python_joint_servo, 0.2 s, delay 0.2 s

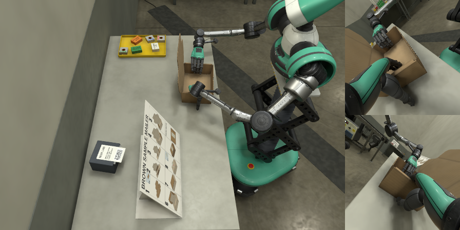R joints 24 37 -19 86 104 -76 -80, 463 -151 21, 6 48 -88, 5 88 48, 24, tips 16 31 123, 21 77 125, 4 63 125, -13 65 122, -28 91 108. L joints 51 33 -52 85 86 -75 -60, 482 72 14, 1 -3 -100, 8 100 -3, 96, tips 15 12 123, 21 -106 124, 3 -110 124, -13 -107 122, -28 -105 102. Torso joints 291. Base. Camera 619 1159 1208, 0 -63 -77, -100 0 0
right.servo_j([0.421, 0.649, -0.330, 1.497, 1.819, -1.334, -1.399])
right.gripper.move(0.024)
right.move_thumb(0.016, 0.031, 0.123)
right.move_index(0.021, 0.077, 0.125)
right.move_middle(0.004, 0.063, 0.125)
right.move_ring(-0.013, 0.065, 0.122)
right.move_little(-0.028, 0.091, 0.108)
left.servo_j([0.890, 0.573, -0.903, 1.480, 1.502, -1.305, -1.043])
left.gripper.move(0.096)
left.move_thumb(0.015, 0.012, 0.123)
left.move_index(0.021, -0.106, 0.124)
left.move_middle(0.003, -0.110, 0.124)
left.move_ring(-0.013, -0.107, 0.122)
left.move_little(-0.028, -0.105, 0.102)
torso.move(0.291)
base.move(0.000, 0.000, 0.000)

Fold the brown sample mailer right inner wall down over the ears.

right.servo_j([0.414, 0.627, -0.332, 1.396, 1.882, -1.344, -1.482])
right.gripper.move(0.020)
right.move_thumb(0.015, 0.033, 0.123)
right.move_index(0.021, 0.074, 0.125)
right.move_middle(0.004, 0.061, 0.125)
right.move_little(-0.027, 0.086, 0.109)
left.servo_j([0.904, 0.556, -0.921, 1.453, 1.480, -1.316, -1.033])
left.gripper.move(0.090)
left.move_middle(0.004, -0.099, 0.127)
left.move_little(-0.027, -0.105, 0.102)
torso.move(0.290)
